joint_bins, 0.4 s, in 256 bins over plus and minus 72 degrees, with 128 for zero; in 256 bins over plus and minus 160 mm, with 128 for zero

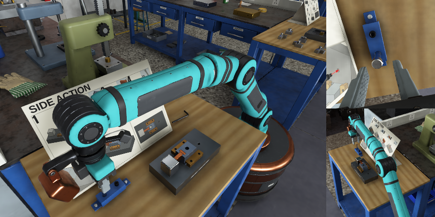R joints 28 38 49 -1 93 -5, 897 -455 103, 0 0 -100, 39 92 0, 38. Base. Camera 1114 -205 603, -72 -27 -64, -36 93 3

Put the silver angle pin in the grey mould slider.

128 128 130 128 127 128 89 128 128 128
